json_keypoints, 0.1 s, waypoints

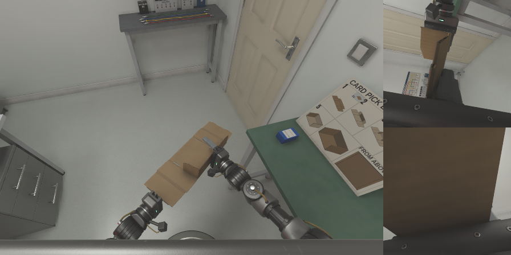R 541 -61 918, 79 61 -9, 16 -6 98, 73. L 357 81 916, 78 -60 -15, -13 8 -99, 0. Base. Head 0 53. Camera 124 0 1619, 60 0 -80, 0 -100 0
{"right": {"points": [446.7, -133.4, 929.0, 533.8, -57.6, 872.1, 549.1, -63.6, 963.8]}, "left": {"points": [263.3, 153.5, 934.2, 356.0, 81.9, 905.9, 358.7, 80.4, 925.7]}, "base": [0.0, 0.0, 0.000], "head": [-0.001, 0.931]}

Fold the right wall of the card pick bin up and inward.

{"right": {"points": [446.4, -134.4, 925.5, 536.3, -58.7, 878.9, 546.7, -64.5, 958.0]}, "left": {"points": [276.4, 151.8, 956.3, 367.8, 78.7, 927.7, 370.6, 77.3, 947.4]}, "head": [0.008, 0.928]}
